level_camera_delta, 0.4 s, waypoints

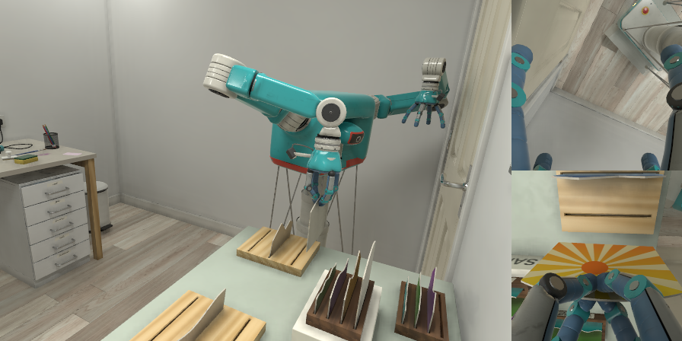R 173 277 726, -3 100 -9, 95 6 30, 1, tips 0 -7 122, 7 0 122, 0 7 122, -7 0 122. L 676 130 1267, 0 100 0, -70 0 -71, 126, tips 0 73 123, 73 0 123, 0 -73 123, -73 0 123. Base. Camera 451, 1 28 96, 100 -5 0

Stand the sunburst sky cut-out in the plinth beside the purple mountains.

R637468421501500495499t500514490i478500484m500479485r523500483 L500500499500500500500 B500500500
